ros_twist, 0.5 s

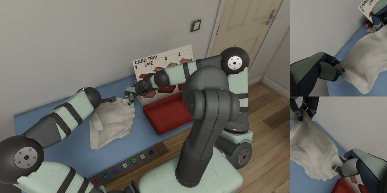R 481 -14 264, -3 21 -98, 99 13 0, 0, tips 14 36 103, 18 48 105, 4 48 105, -11 42 103. L 481 153 298, 2 -3 -100, -100 -2 -1, 0, tips 14 -37 102, 18 -48 104, 3 -47 104, -10 -45 102. Base. Camera -85 207 911, 62 -33 -71, -47 -88 0

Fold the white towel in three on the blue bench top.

right_twist: {linear: {x: -0.012, y: -0.025, z: 0.037}, angular: {x: -0.37, y: -0.06, z: 0.00}}
right_gripper: {position: 0.000}
right_thumb: {thumb_x: 0.000, thumb_y: 0.000, thumb_z: 0.000}
right_index: {index_x: 0.000, index_y: 0.000, index_z: 0.000}
right_middle: {middle_x: 0.000, middle_y: 0.000, middle_z: 0.000}
right_ring: {ring_x: 0.000, ring_y: 0.000, ring_z: 0.000}
left_twist: {linear: {x: -0.008, y: -0.007, z: -0.026}, angular: {x: 0.07, y: 0.03, z: -0.31}}
left_gripper: {position: 0.000}
left_thumb: {thumb_x: 0.000, thumb_y: 0.000, thumb_z: 0.000}
left_index: {index_x: 0.000, index_y: 0.000, index_z: 0.000}
left_middle: {middle_x: 0.000, middle_y: 0.000, middle_z: 0.000}
left_ring: {ring_x: 0.000, ring_y: 0.000, ring_z: 0.000}
cmd_vel: {linear: {x: 0.000, y: 0.000}, angular: {z: 0.000}}
